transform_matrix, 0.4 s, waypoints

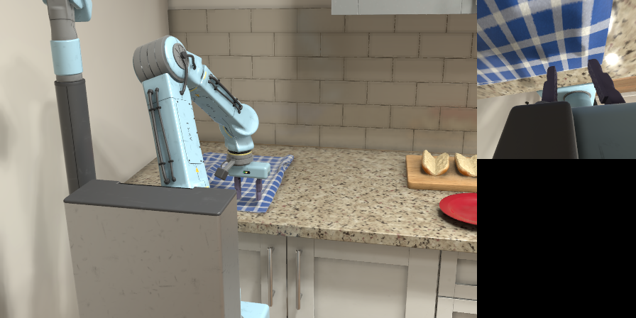R 441 27 953, -1 1 -100, -4 -100 -1, 44. Base. Camera -974 -385 1541, 91 27 -32, 27 -96 -3
matrix: 0.999 -0.037 -0.006 0.441 -0.037 -0.999 0.006 0.027 -0.006 -0.005 -1.000 0.953; gripper: 0.044
base: 0.000 0.000 0.000

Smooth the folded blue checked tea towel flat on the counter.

matrix: 0.956 -0.294 -0.002 0.447 -0.294 -0.956 0.006 0.080 -0.003 -0.006 -1.000 0.992; gripper: 0.041
